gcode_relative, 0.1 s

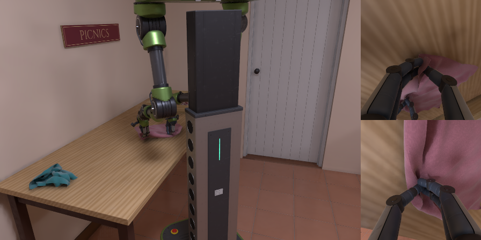R 411 41 24, 25 7 -97, 97 6 25, 0, tips 0 -2 146, 12 2 146, -12 8 148. L 403 222 47, 27 -5 -96, 94 22 25, 0, tips 0 5 146, 12 -4 147, -12 -6 148. Base. Camera -1192 591 726, 88 -34 -34, -38 -93 -3

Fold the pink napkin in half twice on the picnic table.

G4 P0
